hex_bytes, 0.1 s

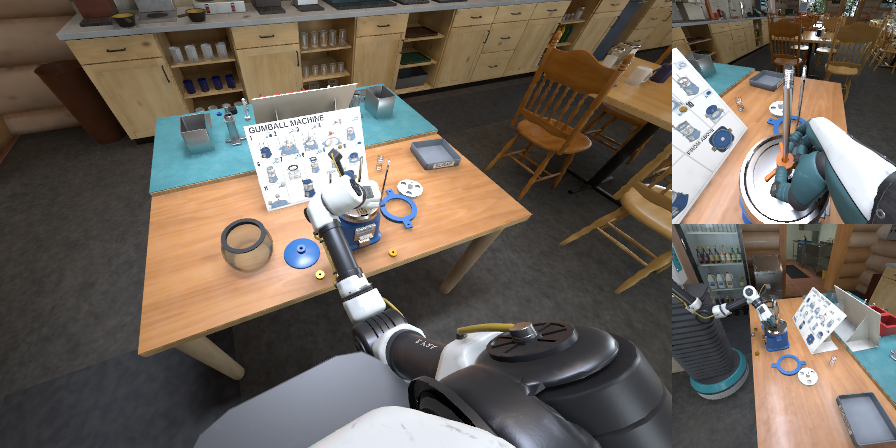R 74 546 565, -21 82 53, 93 0 37, 10, tips 17 29 106, 18 63 108, 6 43 69, -10 40 61, -21 39 56. Base. Head -25 48. Camera 711, 1 77 64, 100 -2 0

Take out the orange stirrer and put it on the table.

8318017B6800800800FFF800800800800800800800800800800800800800800800800800800800800
